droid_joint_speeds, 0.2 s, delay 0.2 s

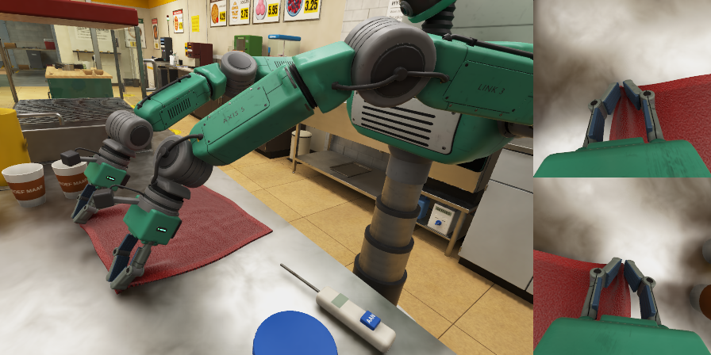R joints 92 10 54 43 -71 -33 16, 806 -173 897, 56 18 -81, 30 -95 0, 6. L joints 104 -18 18 51 -64 -38 84, 736 55 897, 56 18 -81, 30 -95 0, 7. Torso joints 341. Base. Camera 696 468 1248, -43 -81 -40, -89 44 6

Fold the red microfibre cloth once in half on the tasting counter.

[0.47, 0.22, -0.23, 0.71, -0.18, 0.07, 0.50, 1.00, 0.41, 0.17, 0.40, 0.51, -0.38, -0.17, 0.27, 0.93, 0.002, 0.000, 0.000, 0.00]
